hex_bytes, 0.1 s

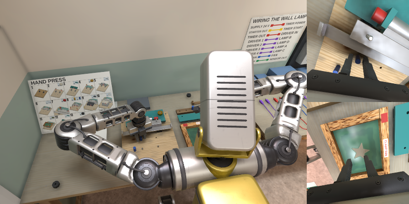R 261 721 569, 0 100 0, -17 0 99, 34. L -86 777 562, -1 100 1, 91 0 41, 28. Base. Camera 814, -2 68 73, 100 3 0

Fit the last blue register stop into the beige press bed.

80385B805800800800B1B80780278D800800800BFA800800800
